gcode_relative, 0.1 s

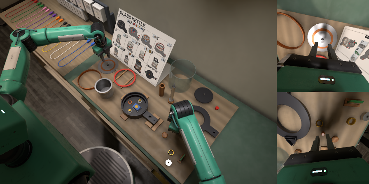R 527 -259 64, 0 0 -100, -98 -21 0, 24. L 619 334 81, 0 0 -100, 100 -4 0, 34. Base. Camera 217 -350 916, 35 37 -86, 65 -75 -6

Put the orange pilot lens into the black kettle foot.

T1 G91 G1 X0.2 Y0.0 Z-6.7
